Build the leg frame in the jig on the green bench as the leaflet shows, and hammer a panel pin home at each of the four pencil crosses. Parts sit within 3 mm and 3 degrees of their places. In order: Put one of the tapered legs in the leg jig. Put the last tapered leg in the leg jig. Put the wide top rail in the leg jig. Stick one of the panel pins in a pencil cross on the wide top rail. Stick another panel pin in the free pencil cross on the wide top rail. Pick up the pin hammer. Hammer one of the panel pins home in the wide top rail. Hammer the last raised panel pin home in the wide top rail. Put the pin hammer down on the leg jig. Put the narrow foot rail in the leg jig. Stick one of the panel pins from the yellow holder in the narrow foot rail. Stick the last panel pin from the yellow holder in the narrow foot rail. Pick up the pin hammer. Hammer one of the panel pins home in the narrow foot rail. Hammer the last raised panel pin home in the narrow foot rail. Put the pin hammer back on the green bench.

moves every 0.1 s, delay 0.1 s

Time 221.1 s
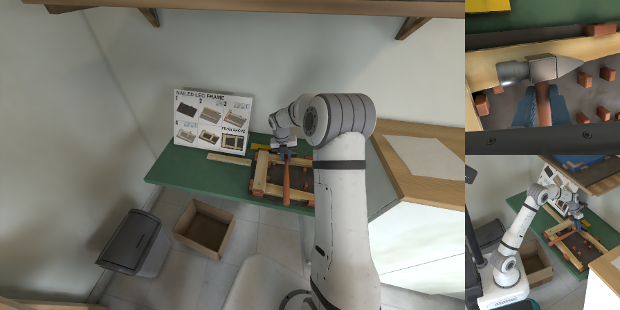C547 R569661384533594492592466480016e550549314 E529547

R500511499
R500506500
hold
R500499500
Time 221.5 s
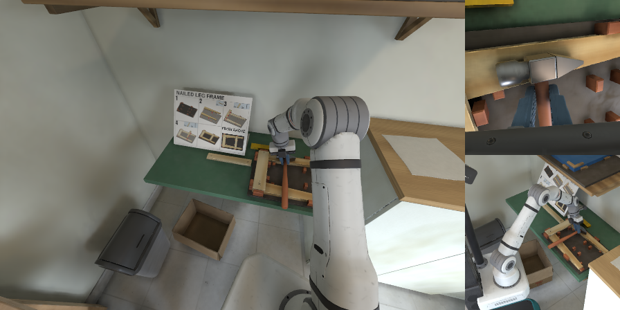C547 R569665384533594492592466480016e550551315 E529547

hold
hold
R500500500500500500515
hold
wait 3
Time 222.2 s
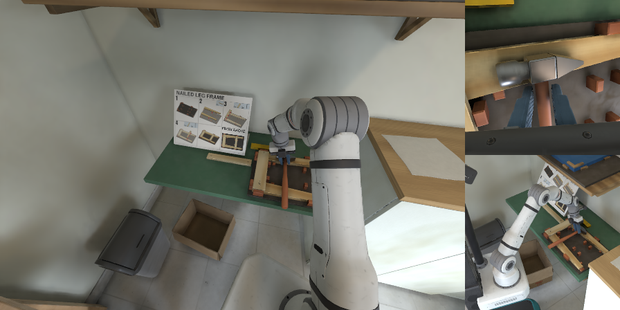C547 R569665384533594492592466480027e550551316 E529547

hold
R500500499501500504500
R499500499502500511500
R499500499503500516500
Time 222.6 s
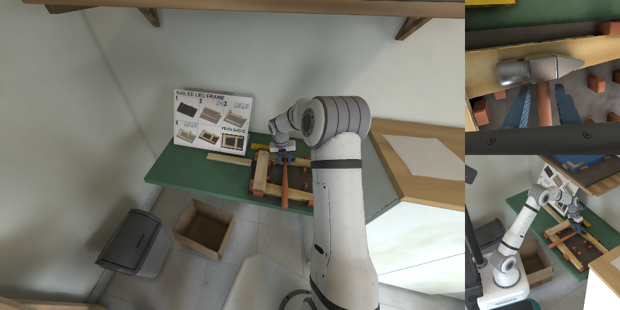C547 R569665384529595492593470479031e551550315 E529547

R500501499504500518500
R499501500504500518500
R499501500504501518500
R499501500504500518500
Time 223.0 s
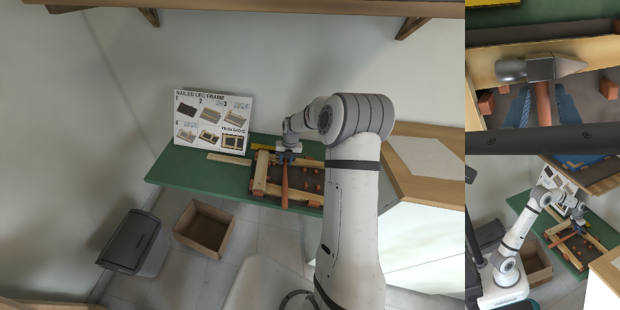C547 R568666384505600498598495479031e557548313 E529547

R499501500504500518500
R498501501504500518500
R498502501504500518500
R498502501504500518500
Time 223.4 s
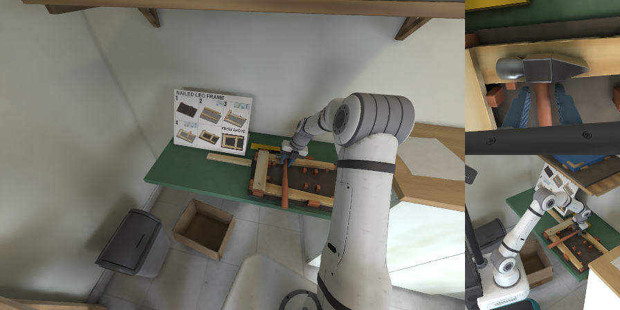C547 R567666384477597504595524479031e567548312 E529547

R498501501504500518500
R497501501504500518500
R497500500504500518500
R497500500504500519500
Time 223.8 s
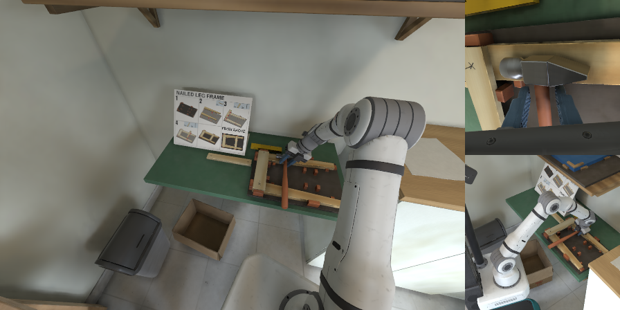C547 R565667385453588509586548481031e574551313 E529547

R497500500504500519500
R498500501504501514500
R498500500502500507500
R499499499
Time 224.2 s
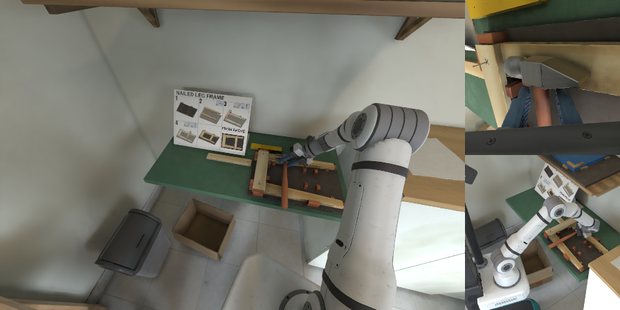C547 R564666385437577513575564483031e579555314 E529547

hold
R500500500500501500469
hold
R500500500500500500500
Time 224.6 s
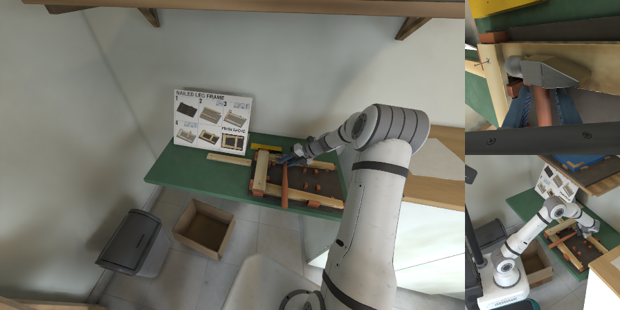C547 R564666385437576514574565483031e579555314 E529547

hold
hold
hold
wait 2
R501495498499500492500
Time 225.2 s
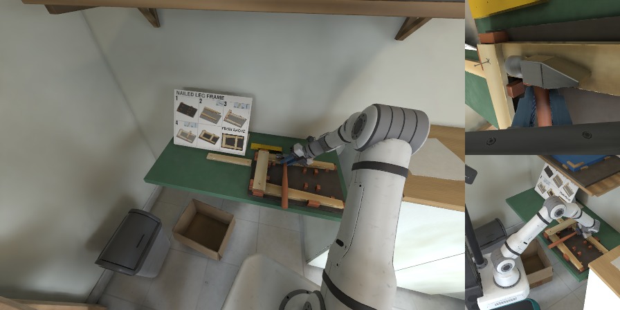C547 R564666385437576513575565483016e579555314 E529547

R502490497497501485500
R502487494497501480500
R503489492497501480500
R504489491497501480500
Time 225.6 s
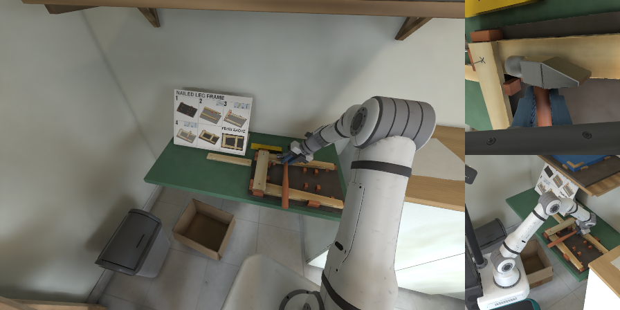C547 R565664383454588511586547481016e574549311 E529547

R504490489497501480500
R504492488497501480500
R505494486497501480500
R505495487497501480500
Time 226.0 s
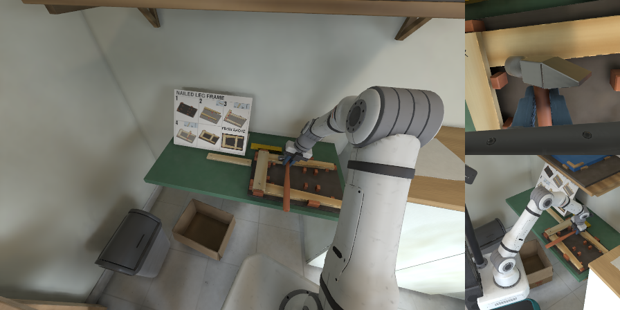C547 R568661378484598506596517477016e564541305 E529547

R504495487497501480500
R503496487496501480500
R503497487496501480500
R503499488497501480500
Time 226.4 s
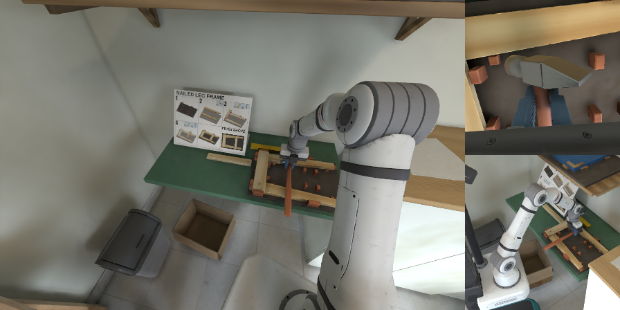C547 R570660373512599501596489476016e557538303 E529547

R504499490497501480500
R504499492497501479500
R503500494497501479500
R502501496497501480500
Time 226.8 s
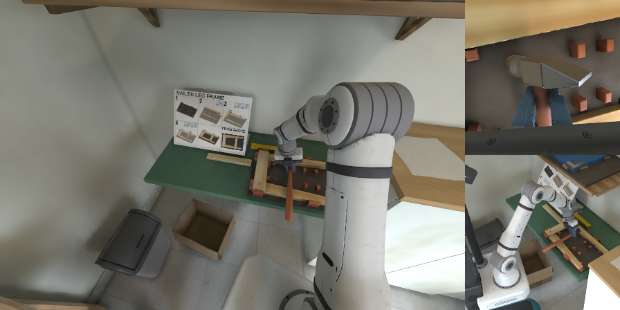C547 R572661369536593497590465475016e552539304 E529547

R502502499496501480500
R502503500496501480500
R502504499497501480500
R502503499497501480500
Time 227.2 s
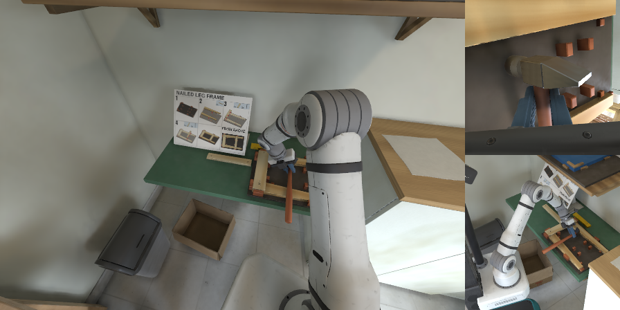C547 R573662369560580492576440476016e544545309 E529547

R502502499497501481500
R501501500498500487500
hold
hold
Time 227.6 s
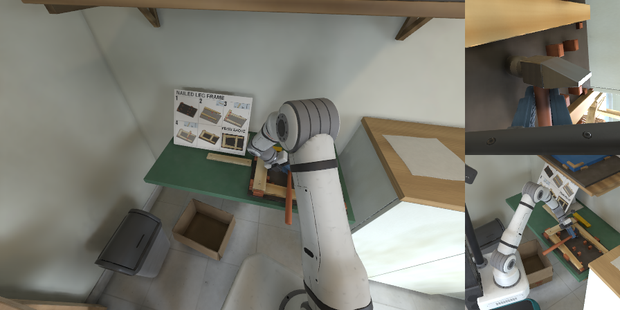C547 R574663369576564489561424478016e538553316 E529547

R500500499500500500515
hold
hold
hold
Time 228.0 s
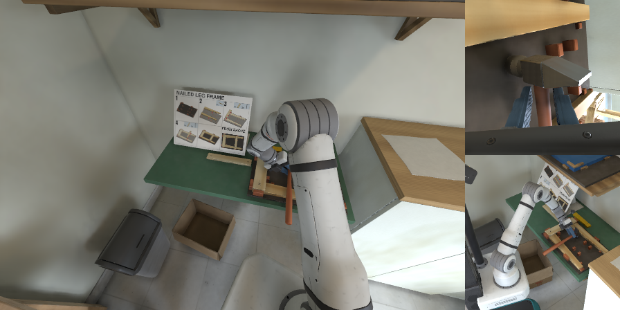C547 R574663369576564489561424478031e538553316 E529547

R500501500500500502500
R499501501501500509500
R498501501502500516500
R499501501503500520500
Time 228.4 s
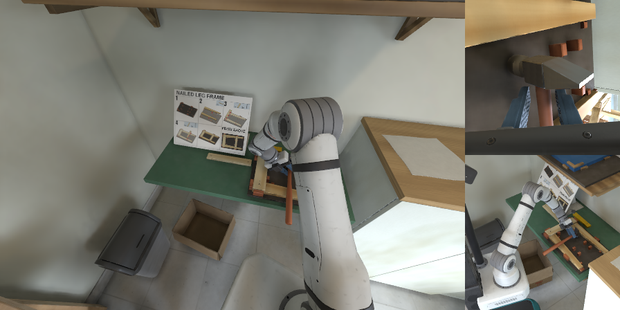C547 R573663369568572490569432477031e541550314 E529547

R499503500503499520500
R499503501502499520500
R498503501502499521500
R498504501503499521500
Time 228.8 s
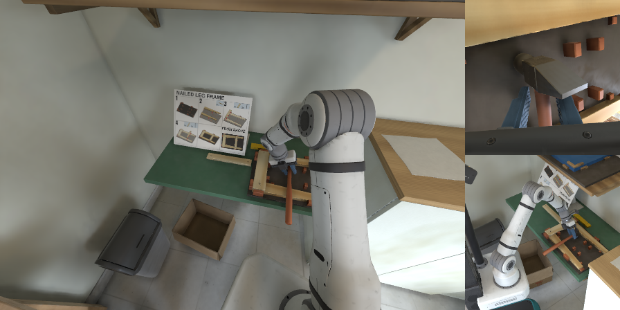C547 R572665369545589494586455476031e548544309 E529547

R498505501503499521500
R497506500502499521500
R497506500502498521500
R496507500502498520500
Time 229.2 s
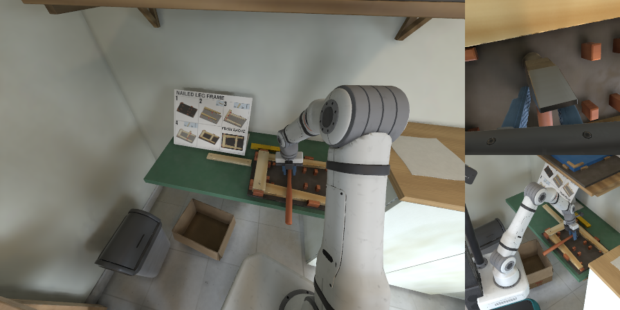C547 R571667369521598497595479476031e554541306 E529547

R496506501502498519500
R497504501501499512500
hold
R499500500500500501500
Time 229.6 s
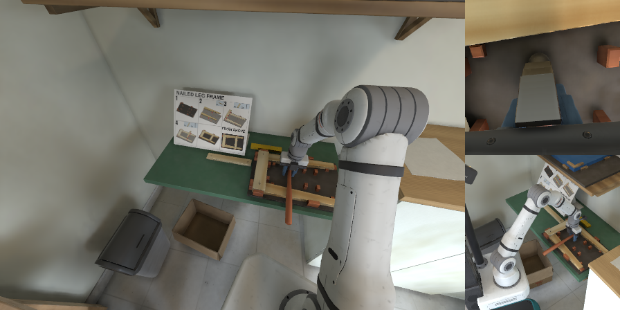C547 R569669370500600499598500478031e560542306 E529547

hold
R500500500500500500469
hold
hold
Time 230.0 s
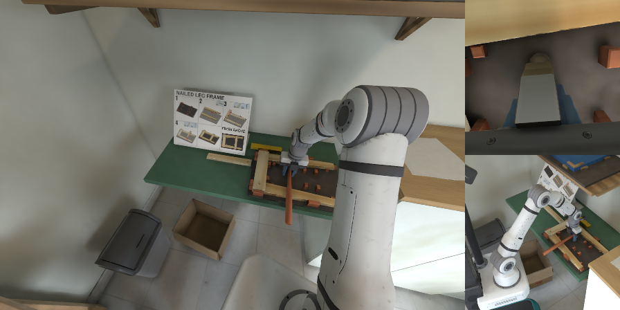C547 R569669370500600500598500478021e561542306 E529547

hold
hold
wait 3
R501489499
R501476499
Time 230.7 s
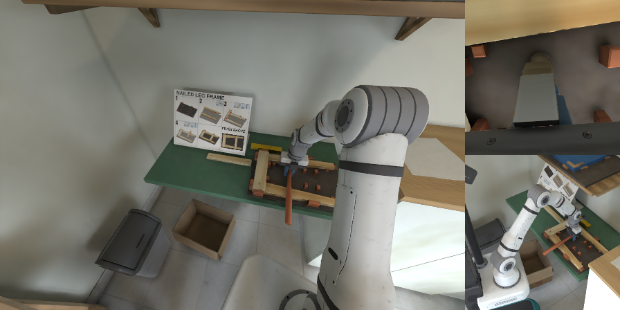C547 R569668369500600499598500478016e561541305 E529547

R500460500500498500500
R498451499499496500500
R489453494498493500500
R478461488497490500500
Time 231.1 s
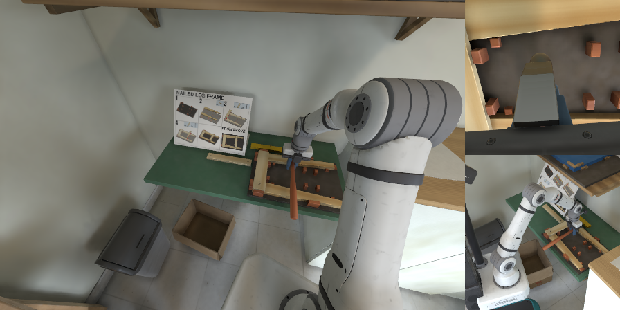C547 R569653369500600498598500482016e560536299 E529547

R467475481497487500500
R461487477497487500500
R458495474496487501500
R457496473496488501500
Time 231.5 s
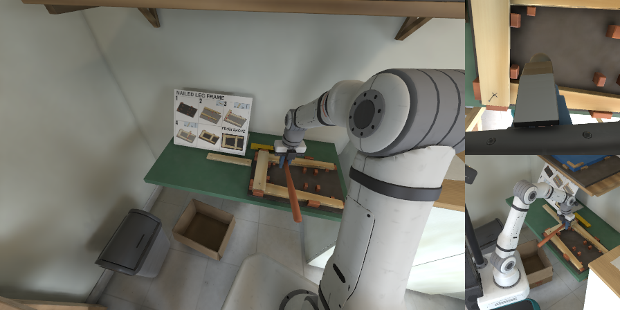C547 R553645360500600493600500502016e552529289 E529547

R457496474496488500500
R459497475497490500500
R466498479498493501500
R475499484
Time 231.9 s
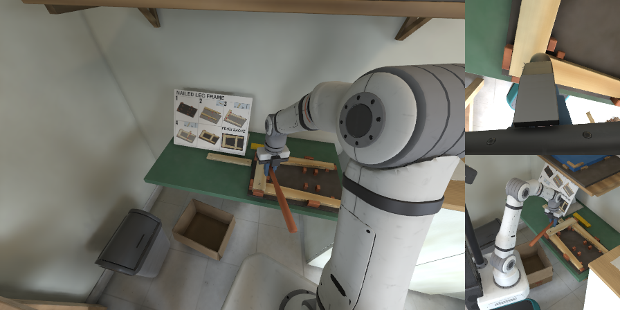C547 R537644350502599489599500516016e546526284 E529547

R487499492500499500500
R495500497
hold
R500499500500500501500
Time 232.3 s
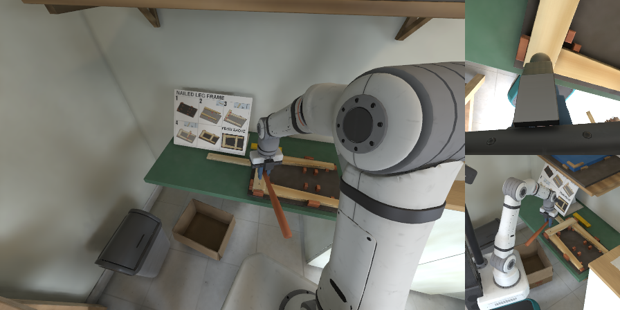C547 R533644348502599489599500517016e544526283 E529547

R500498500
hold
hold
hold
R500500502502500500500
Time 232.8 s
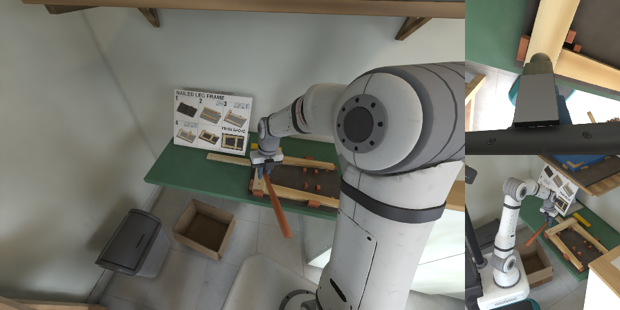C547 R533644348501599489599501517016e544526283 E529547

R500508501503500500500
R500536490
R501554481501500500500
R499509494
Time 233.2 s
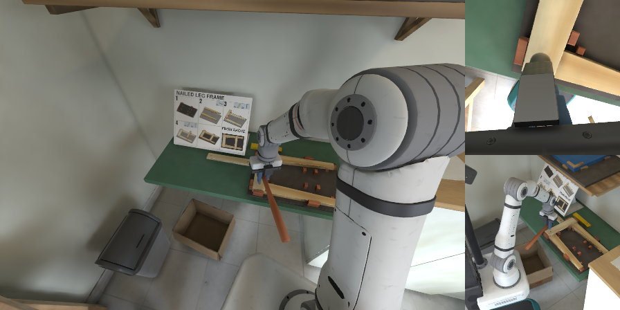C547 R533654346501600491599500517016e544527285 E529547

R498456510
R499492507
R502541493
R501500504
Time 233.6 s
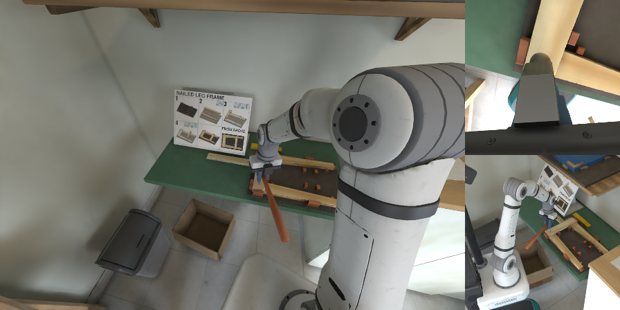C547 R533657346501600492599500517017e543528288 E529547

R499428523
R499483506
R500567480
R498527494
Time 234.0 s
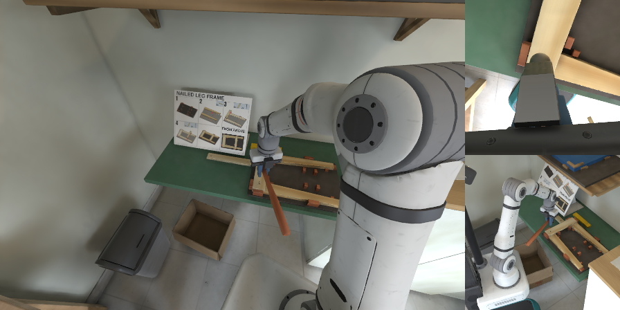C547 R533650349501600492599500517016e544526284 E529547

R497429521
R501504497499500500500
hold
hold
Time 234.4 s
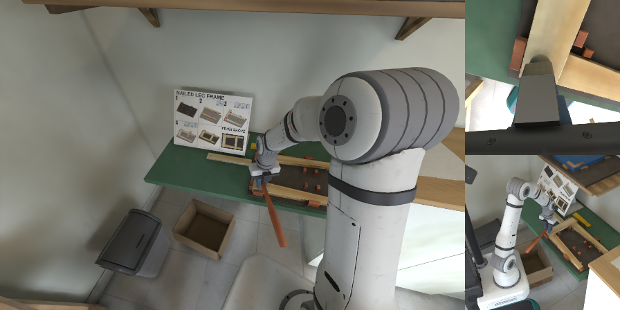C547 R533658346501600493599500517016e543529289 E529547

hold
hold
R498453513
R498425520
R501491500501500500500
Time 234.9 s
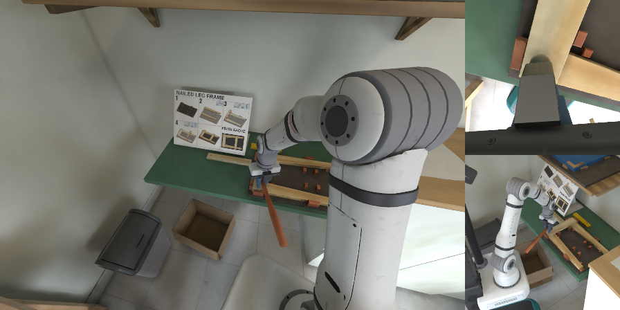C547 R533648349501600493599500517016e544525282 E529547

R505577475
R502529493
R498427521
R500506497499500500500
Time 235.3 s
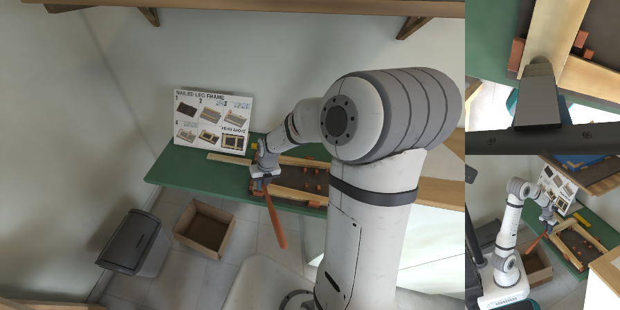C547 R534659346501600494599500517017e543529289 E529547

hold
hold
hold
hold
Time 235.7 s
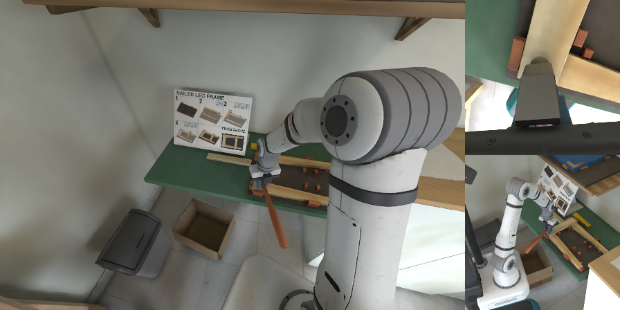C547 R533660346501600495599500517016e543529289 E529547

R500451516501500500500
R500419526503500500500
R504485504
R507575473
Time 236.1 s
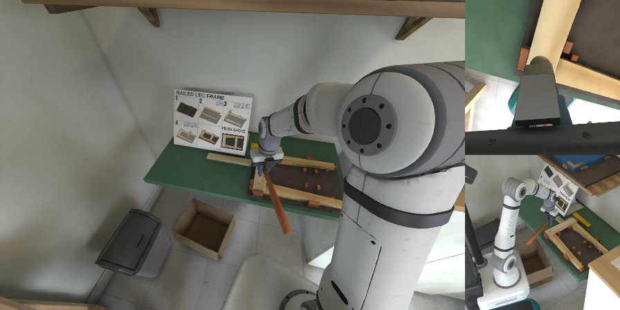C547 R533640352500600498599500517016e545525282 E529547

R502531491
R495431521
R500504496
hold
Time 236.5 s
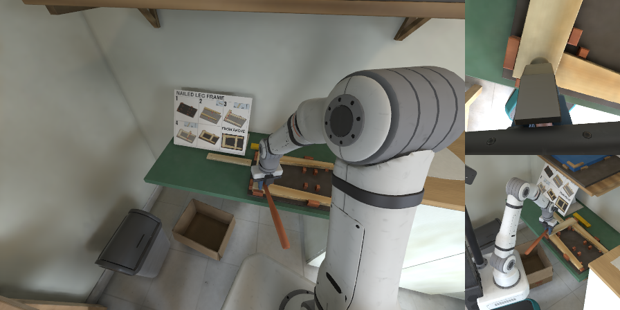C547 R535660346501600497599500517016e544529288 E529547

hold
R501500500
hold
R500501500
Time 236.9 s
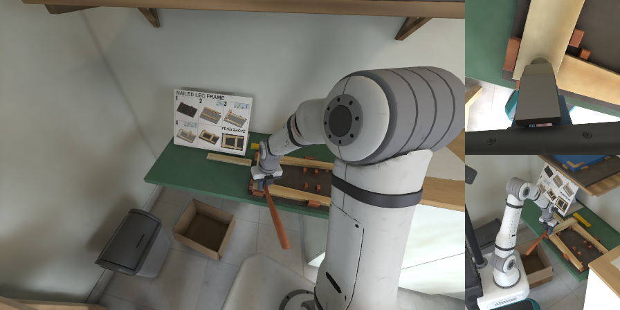C547 R535660346500600498599500517016e544528288 E529547

R497505502
R496509503
R497513501498500500500
R498515499496500500500
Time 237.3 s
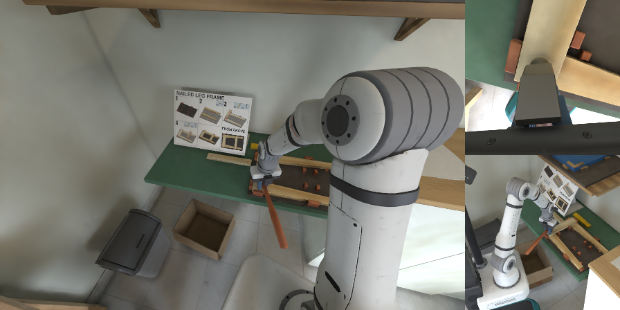C547 R534661347501600499599500516016e543529289 E529547

hold
R499515499
hold
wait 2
R499517498495499499500
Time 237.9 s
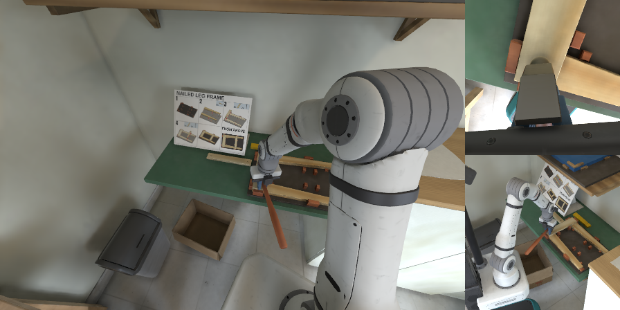C547 R534661347500600499599500516016e543529290 E529547

R498518498494499499500
R498519498
R499520497
hold
R498520497
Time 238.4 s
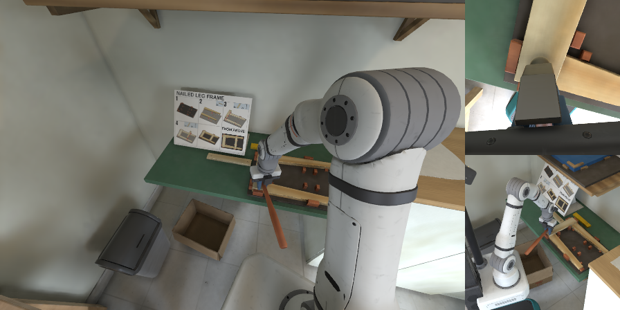C547 R534661347500600499599500516016e543529290 E529547

hold
hold
hold
R499520498
hold
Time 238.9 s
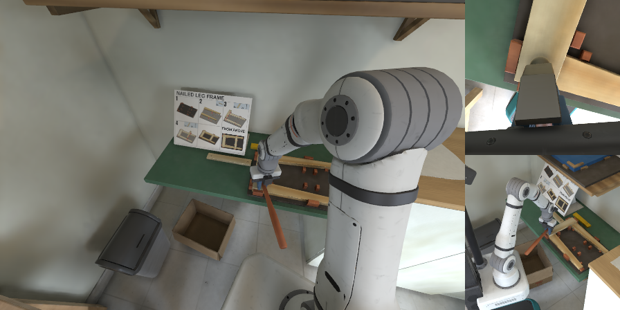C547 R534661347500600499599500516016e543529290 E529547

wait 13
R499520497
hold
hold
R498520497
hold
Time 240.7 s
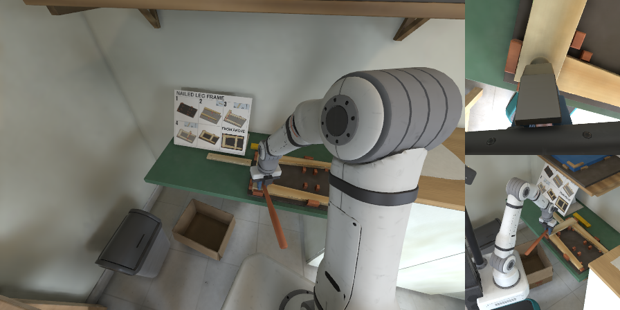C547 R534661347500600499599500516016e543529290 E529547

R499520498
hold
hold
hold
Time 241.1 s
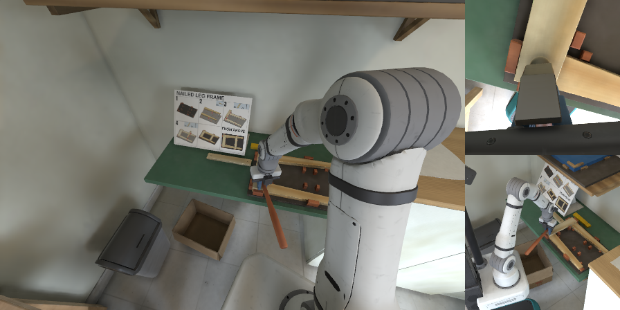C547 R534661347500600499599500516016e543529290 E529547

hold
R498520497
R498521497
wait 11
R499521497
hold
hold
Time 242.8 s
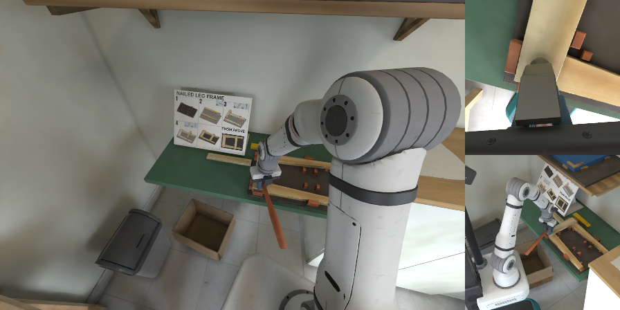C547 R534661347500600499599500516016e543529290 E529547

hold
R498521496
hold
hold
hold
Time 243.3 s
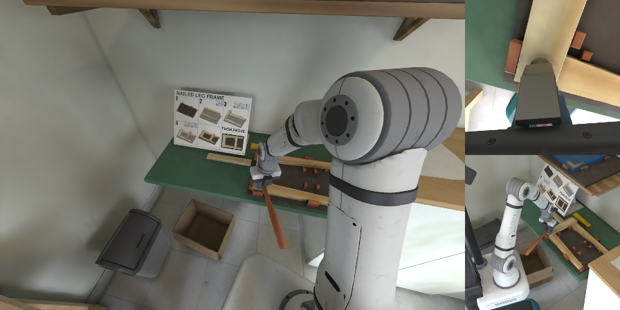C547 R534661347500600500599500516016e543529290 E529547

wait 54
R498520497
hold
hold
hold
R499520497
hold
hold
